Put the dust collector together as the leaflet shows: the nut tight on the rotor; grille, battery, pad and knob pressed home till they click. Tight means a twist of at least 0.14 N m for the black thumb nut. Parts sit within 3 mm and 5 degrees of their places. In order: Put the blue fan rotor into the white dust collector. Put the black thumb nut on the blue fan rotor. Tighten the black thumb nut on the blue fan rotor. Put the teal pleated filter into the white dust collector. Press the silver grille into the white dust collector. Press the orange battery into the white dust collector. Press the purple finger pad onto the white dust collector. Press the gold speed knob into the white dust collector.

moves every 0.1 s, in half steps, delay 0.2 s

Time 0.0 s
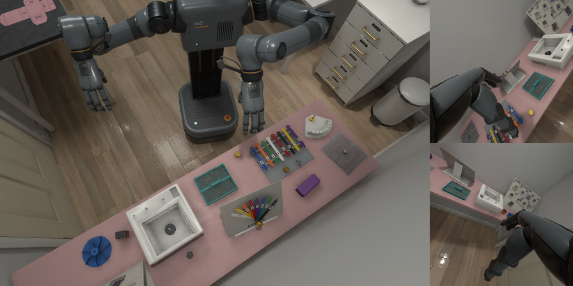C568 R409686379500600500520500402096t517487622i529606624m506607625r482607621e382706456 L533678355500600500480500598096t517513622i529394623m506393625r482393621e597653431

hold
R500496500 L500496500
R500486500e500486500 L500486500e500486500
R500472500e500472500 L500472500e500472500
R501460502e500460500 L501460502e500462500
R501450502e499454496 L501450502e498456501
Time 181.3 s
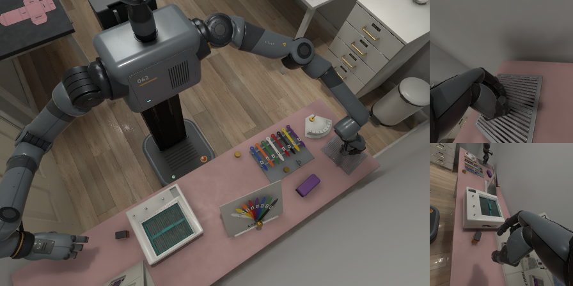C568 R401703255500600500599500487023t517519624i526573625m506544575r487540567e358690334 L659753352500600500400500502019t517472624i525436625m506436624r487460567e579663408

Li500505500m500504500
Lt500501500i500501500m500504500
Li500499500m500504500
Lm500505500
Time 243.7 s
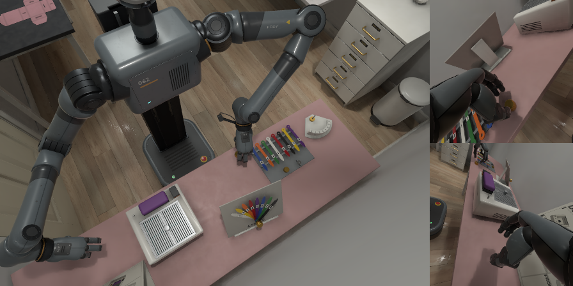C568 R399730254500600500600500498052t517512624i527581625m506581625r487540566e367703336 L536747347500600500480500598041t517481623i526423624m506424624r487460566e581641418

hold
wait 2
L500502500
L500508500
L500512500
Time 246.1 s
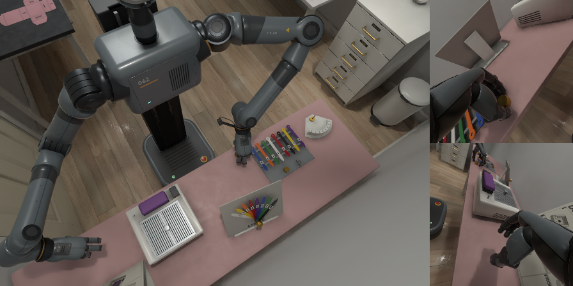C568 R399730254500600500600500498052t517512624i527581625m506581625r487540566e367703336 L536754347500600500479500598034t517479624i526429625m506427625r487460567e581646415

Lt500495500i499507500m500506500
L498500501500500500500t500500499i500502500m500506500
Lm500506500
L500500500i500501499m500506500
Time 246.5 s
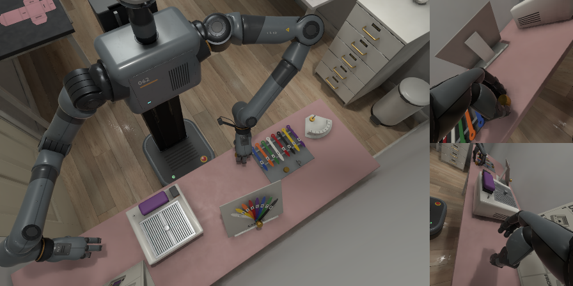C568 R399730254500600500600500498052t517512624i527581625m506581625r487540566e367703336 L537754347500600500480500598023t517475624i525435626m506435625r487460567e581646416

Lt500499500m500506499
Lt501494500i500505499m500502499
Lt501484497i499509498m500505497r500500498
Lt502481495i499510497m500506496r500500497
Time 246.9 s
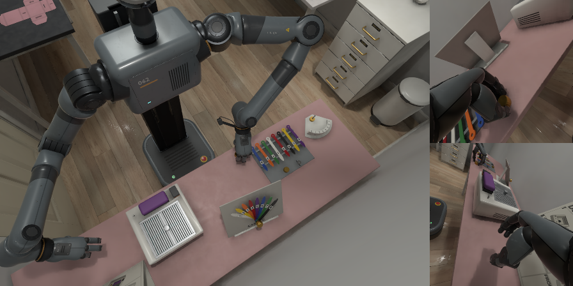C568 R399730254500600500600500498052t517512624i527581625m506581625r487540566e367703336 L536754347500600500480500598022t517477624i525436625m506440625r487460567e581646416

hold
Lt502482496i499511497m500508497r500500497
Lt501483496r500500497
Li499512497
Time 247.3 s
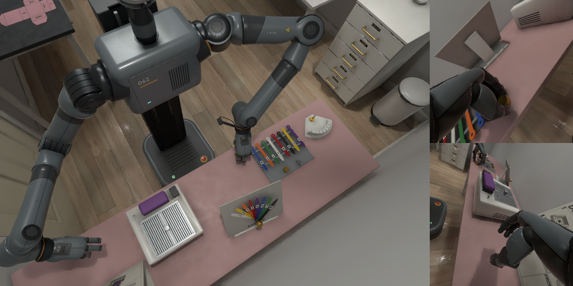C568 R399730254500600500600500498052t517512624i527581625m506581625r487540566e367703336 L536754347500600500480500598019t517474623i525437625m506440624r487460564e581646416

Lr500500497
hold
hold
Lt502482495r500499498
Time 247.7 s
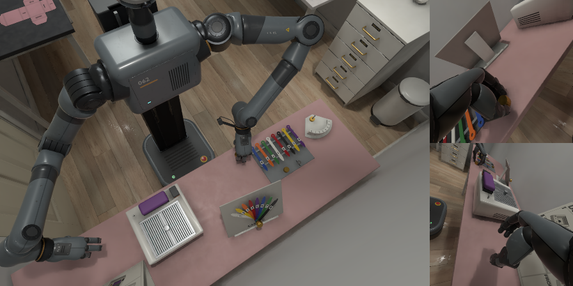C568 R399730254500600500600500498052t517512624i527581625m506581625r487540566e367703336 L536754347500600500480500598019t516475624i525438625m506440625r487460560e581646416

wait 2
L500482500r500499498
L500462500
L492440494
L481430487
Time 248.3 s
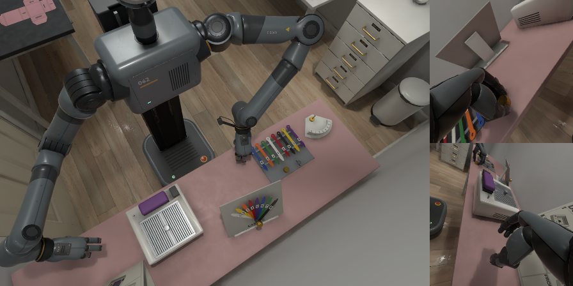C568 R399730254500600500600500498052t517512624i527581625m506581625r487540566e367703336 L537751347500600500480500598019t516475624i525438626m506440625r487458557e581643418

L467432479
L454438470r500499500
R500500500 L448442463
L444444460t502480494i499512495
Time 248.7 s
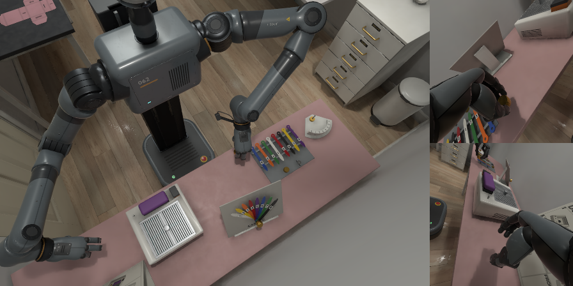C568 R399730254500600500600500498052t517512624i527581625m506581625r487540566e367703336 L531737344500600500480500598019t516475624i525438625m506440625r486458556e581637416

L440448459t503477493i499514495m500509496e493486427
L438454458t503475492m500511495
L435464457i499515495
L433476455
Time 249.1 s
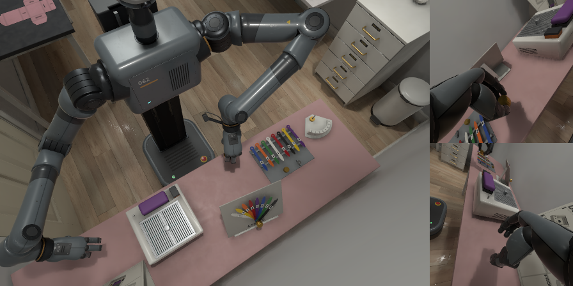C568 R399730254500600500600500498052t517512624i527581625m506581625r487540566e367703336 L519725335500600500480500598019t516474623i525438625m506440625r486457556e579634401

L430484454
L430486452
L430488452
L429490450e451508418
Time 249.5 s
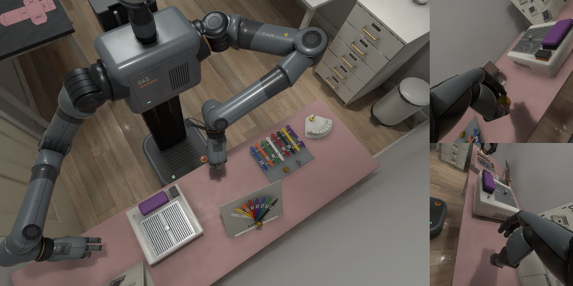C568 R399730254500600500600500498052t517512624i527581625m506581625r487540566e367703336 L504720325500600500480500598018t516474623i525438625m506440625r486457556e573637381

L429490450
L430490452t502479494i499514495m500509496
L428490452t502483495i499512496m500507497
L429492450
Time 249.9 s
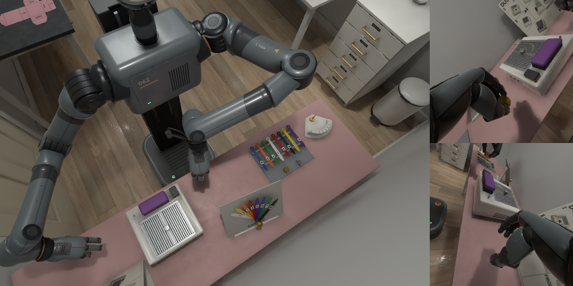C568 R399730254500600500600500498052t517512624i527581625m506581625r487540566e367704336 L489718314500600500480500598018t516474623i525438625m506440625r486457556e562639364

L427496451t502482495m500508497
L427498451t503479494i499513495m500509496
L427500451t503477493i499514495m500510496
L427502451t503476493i499515495
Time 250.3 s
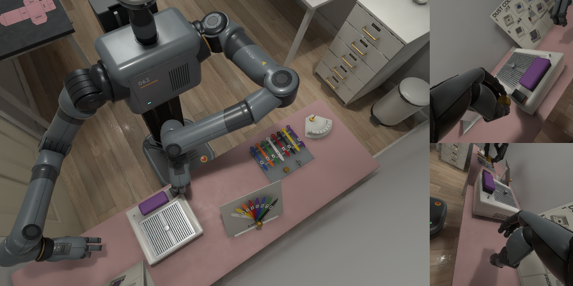C568 R399730254500600500600500498052t517512624i527581625m506581625r487540566e367703336 L473717304500600500480500598019t516474623i525438625m506440625r486457556e547642352

L427502451
L430498452
L430498452
L429498450
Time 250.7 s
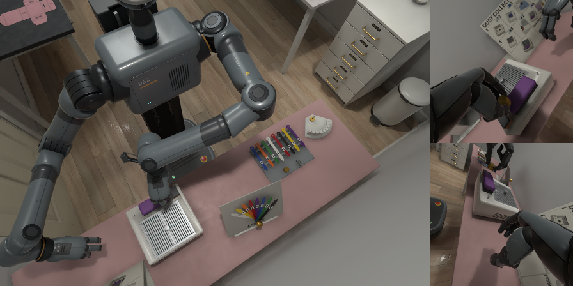C568 R399730254500600500600500498052t517512624i527581625m506581625r487540566e367703336 L457717293500600501480499598018t516474623i525438625m506440625r486457556e531644344

L430502452
L435506457e422502490
L450518465
L468528476
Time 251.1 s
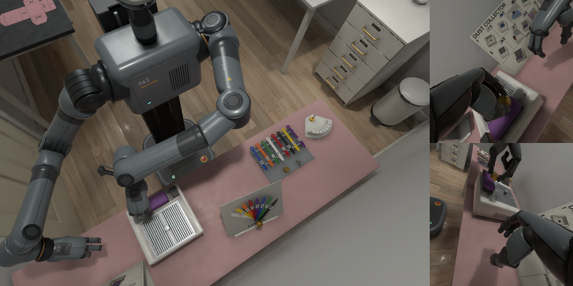C568 R399730254500600500600500498052t517512624i527581625m506581625r487540566e367703336 L441717283500600501480499598018t516474623i525438625m506440625r486457556e514646341

L486530487
L499526496
L502518499t502479494i499513496m500508497
L500510500t502483495i499511496m500507497
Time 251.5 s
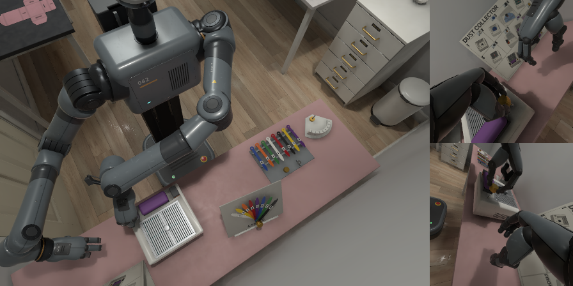C568 R398730254500600500600500498052t517512624i527581625m506581625r487540566e367703336 L435723278500600500480500598018t516474623i525438625m506440625r486457556e507650341

hold
L500500500
hold
hold
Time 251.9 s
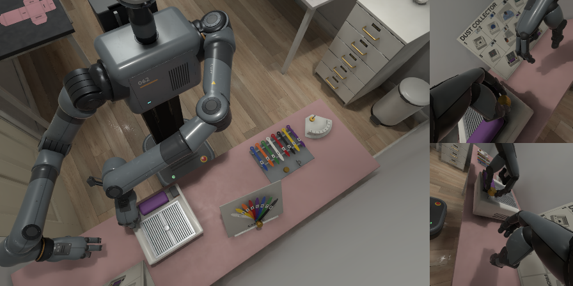C568 R399730254500600500600500498052t517512624i527581625m506581625r487540566e367703336 L435725278500600500480500598019t516474623i525438625m506440625r486457556e507650341

hold
L501504502498500499500
L501506502
L498506501498500499500
L500506500498500499500e502514501
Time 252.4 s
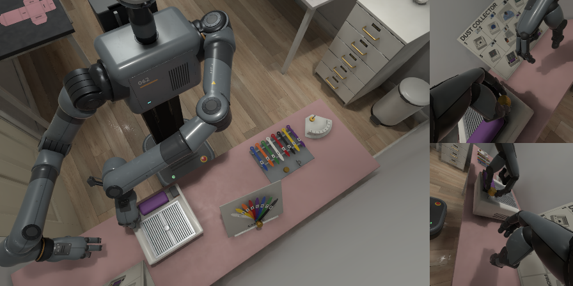C568 R399730254500600500600500498052t517512624i527581625m506581625r487540566e367703336 L435725278500600499480501598019t516474623i525438625m506440625r486457556e507650341

L500506500498500499500
L501506502498500501500e504516501
L501506502
L500508500
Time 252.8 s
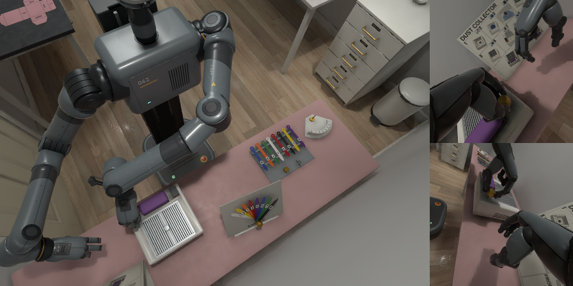C568 R399730254500600500600500498052t517512624i527581625m506581625r487540566e367703336 L435727278501600497480503598019t516474623i525438625m506440625r486457556e507653341

L500508500
L500506500
L500504500
L501506502
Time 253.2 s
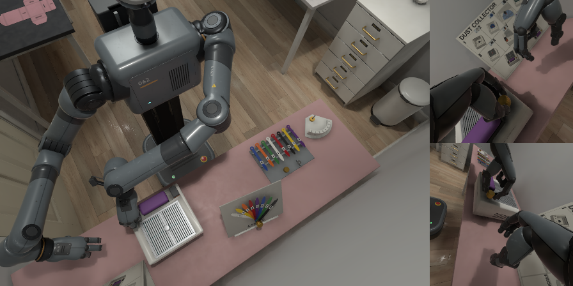C568 R399730254500600500600500498052t517512624i527581625m506581625r487540566e367703336 L435728278501600497480503598019t516474623i525438625m506440625r486457556e507654341

L501506502
L500506500
L500506500e501512502
L500504500
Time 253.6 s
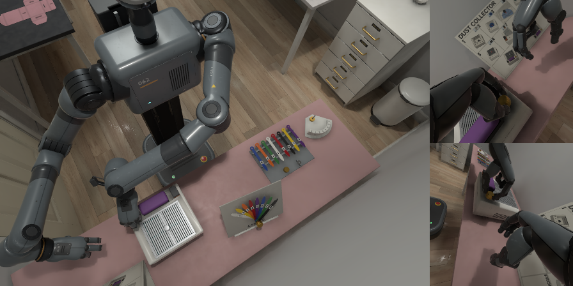C568 R399730254500600500600500498052t517512624i527581625m506581625r487540566e367703336 L435730278501600497480503598019t516474623i525438625m506440625r486457556e506655341

L502504499
L502506499
L500506500
L500506500
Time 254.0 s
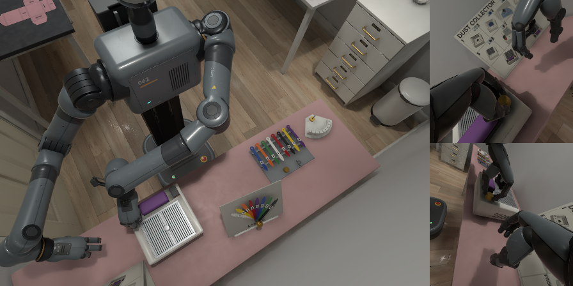C568 R399730254500600500600500498052t517512624i527581625m506581625r487540566e367703336 L435731278501600497480503598019t516474623i525438625m506440625r486457556e507657341

L500500500t503480494i499512496
L500498500t503478494i499513496m500508497
hold
hold
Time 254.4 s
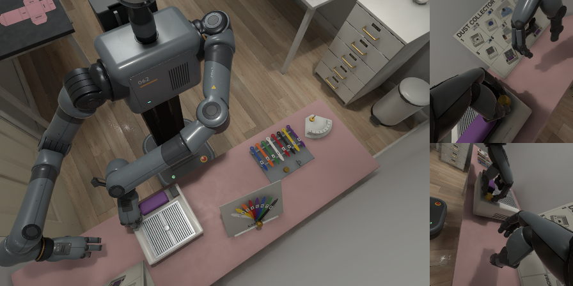C568 R399730254500600500600500498052t517512624i527581625m506581625r487540566e367703336 L435731278501600497480503598018t516475623i525438625m506440625r486457556e506657341

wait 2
Lt502482495i499511496m500506497
L500502500
L500506500
L500510500m500506498
L500510500t503480494i499512496m500507497e499514502
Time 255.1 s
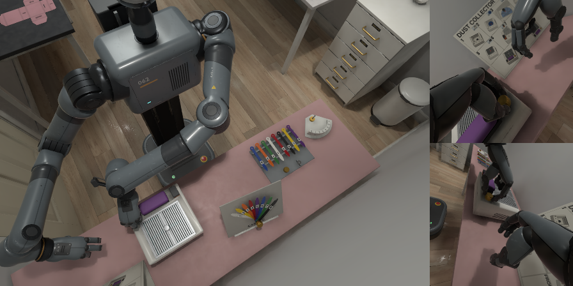C568 R399730254500600500600500498052t517512624i527581625m506581625r487540566e367703336 L435731278500600497480503598018t516475623i525438625m506440625r486457556e506657341

Lt503477494i499513496m500508497
Lt503475492i499514495m500509496
L500510500
hold
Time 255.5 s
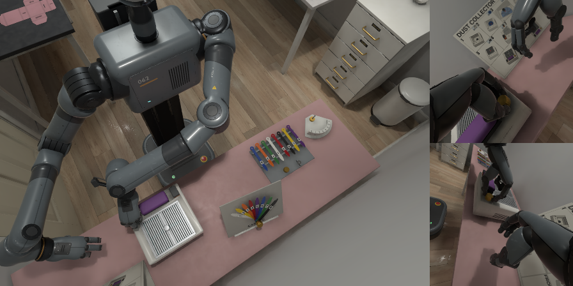C568 R399730254500600500600500498052t517512624i527581625m506581625r487540566e367702336 L435732278500600497480503598018t516474623i525439625m506441624r486457556e506658342

Lt504476493
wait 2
L500506500
L502502499
L502500499
L500498500
hold
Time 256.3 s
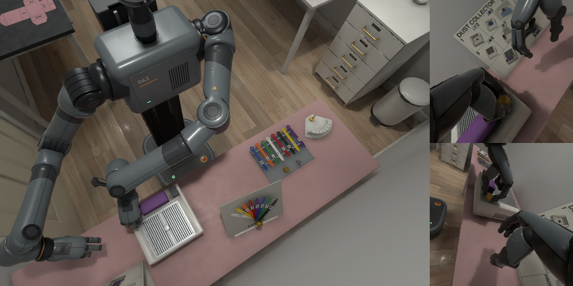C568 R399730254500600500600500498052t517512624i527581625m506581625r487540566e367702336 L435731278500600497480503598018t516474623i525439625m506441624r486457556e507658341

Lt502482495i499511496m500505498
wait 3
L502498499
L502496499
Lt503481495m500506498
Lt503479494i499513496m500508497
Lt503476493i499514495
Lt503475492i499515495m500509496
hold
hold
L500498500t502487497i499507498m500504498
Lt500499500i500499500m500500501
L500500500t500501500m500499500
Lt500501500i500498500m500498500
Lt500501499m500498499
L501500502t500502500i500497500m500497500
